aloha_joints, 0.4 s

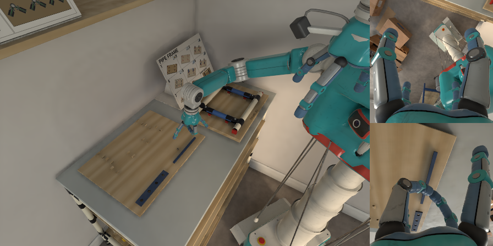R joints 25 59 -21 91 63 -95 -70, 436 -463 897, 0 0 -100, 2 100 0, 0, tips 0 -5 110, 82 0 119, 0 5 109, -79 0 120. L joints 132 18 -76 41 -57 115 -31, 417 -18 1390, 0 0 -100, 0 -100 0, 126, tips 0 73 123, 73 0 123, 0 -73 123, -73 0 123. Torso joints 523. Base. Camera 770 129 1616, -33 -64 -70, -89 45 0
[2.305, 0.322, -1.327, 0.719, -0.990, 2.003, -0.537, 1.00, 0.000, 0.073, 0.123, 0.073, 0.000, 0.123, 0.000, -0.073, 0.123, -0.073, 0.000, 0.123, 0.430, 1.022, -0.375, 1.587, 1.094, -1.650, -1.222, 0.00, 0.000, -0.005, 0.110, 0.082, 0.000, 0.119, 0.000, 0.005, 0.109, -0.079, 0.000, 0.120, 0.523, 0.000, 0.000, 0.000]

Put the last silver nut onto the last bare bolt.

[2.305, 0.322, -1.327, 0.719, -0.990, 2.003, -0.537, 1.00, 0.000, 0.073, 0.123, 0.073, 0.000, 0.123, 0.000, -0.073, 0.123, -0.073, 0.000, 0.123, 0.459, 0.967, -0.419, 1.503, 1.051, -1.607, -1.247, 0.04, 0.000, -0.011, 0.111, 0.091, 0.000, 0.112, 0.000, 0.011, 0.110, -0.091, 0.000, 0.113, 0.523, 0.000, 0.000, 0.000]
